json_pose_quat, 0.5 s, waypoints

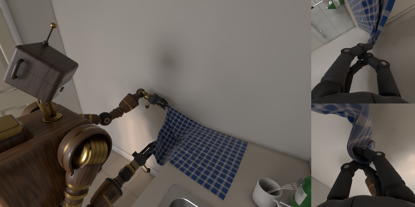R 447 -261 862, 98 -10 18, 20 55 -81, 0, tips 0 10 139, 23 -14 139, 0 19 152, -23 -13 139. L 725 -187 1032, 12 -95 -28, 48 30 -82, 0, tips 0 -2 141, 23 13 140, 0 -14 150, -23 12 140. Camera -137 -731 1569, 72 53 -45, 59 -81 -2
{"right": {"position": [0.447, -0.261, 0.862], "rotation": [0.661, -0.268, 0.583, -0.390], "gripper": 0.000, "thumb": [0.000, 0.010, 0.139], "index": [0.023, -0.014, 0.139], "middle": [0.000, 0.019, 0.152], "ring": [-0.023, -0.013, 0.139]}, "left": {"position": [0.725, -0.187, 1.032], "rotation": [0.198, 0.163, 0.782, -0.568], "gripper": 0.000, "thumb": [0.000, -0.002, 0.141], "index": [0.023, 0.013, 0.140], "middle": [0.000, -0.014, 0.150], "ring": [-0.023, 0.012, 0.140]}}

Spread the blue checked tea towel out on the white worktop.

{"right": {"position": [0.446, -0.261, 0.888], "thumb": [0.000, 0.022, 0.130], "index": [0.023, -0.013, 0.139], "middle": [0.000, -0.012, 0.138]}, "left": {"position": [0.725, -0.187, 1.031], "thumb": [0.000, -0.018, 0.130], "middle": [0.000, 0.011, 0.139], "ring": [-0.023, 0.013, 0.140]}}
